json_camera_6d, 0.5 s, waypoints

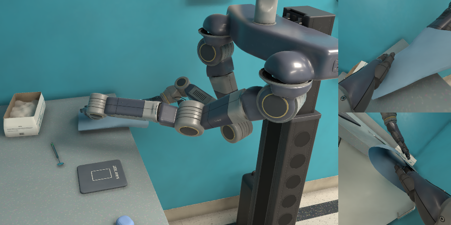R -116 49 1532, -39 86 34, -88 -25 -39, 30, tips 55 104 75, 27 144 96, 5 154 100, -18 145 97, -39 121 88. L -265 54 1395, -7 74 67, 32 65 -69, 29, tips 56 -104 74, 27 -143 96, 4 -152 103, -18 -145 98, -40 -121 88. Camera 1584, 1 -89 -46
{"right": {"position": [-0.116, 0.049, 1.532], "rotation": [0.253, 0.453, -0.855, -0.885, -0.250, -0.394], "gripper": 0.030, "thumb": [0.055, 0.104, 0.075], "index": [0.027, 0.144, 0.096], "middle": [0.005, 0.154, 0.100], "ring": [-0.018, 0.145, 0.097], "little": [-0.039, 0.121, 0.088]}, "left": {"position": [-0.265, 0.054, 1.395], "rotation": [0.943, -0.168, 0.288, 0.325, 0.652, -0.685], "gripper": 0.029, "thumb": [0.056, -0.104, 0.074], "index": [0.027, -0.143, 0.096], "middle": [0.004, -0.152, 0.103], "ring": [-0.018, -0.145, 0.098], "little": [-0.040, -0.121, 0.088]}}

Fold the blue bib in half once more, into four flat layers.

{"right": {"position": [-0.115, 0.052, 1.533], "rotation": [0.254, 0.450, -0.856, -0.892, -0.234, -0.387], "gripper": 0.027, "thumb": [0.056, 0.103, 0.074], "index": [0.026, 0.143, 0.097], "middle": [0.004, 0.148, 0.106], "ring": [-0.017, 0.143, 0.099], "little": [-0.040, 0.122, 0.085]}, "left": {"position": [-0.249, 0.083, 1.335], "rotation": [1.000, 0.006, 0.027, 0.016, 0.666, -0.746], "gripper": 0.030, "thumb": [0.056, -0.104, 0.074], "index": [0.027, -0.143, 0.096], "middle": [0.004, -0.154, 0.102], "ring": [-0.018, -0.145, 0.098], "little": [-0.040, -0.123, 0.085]}}
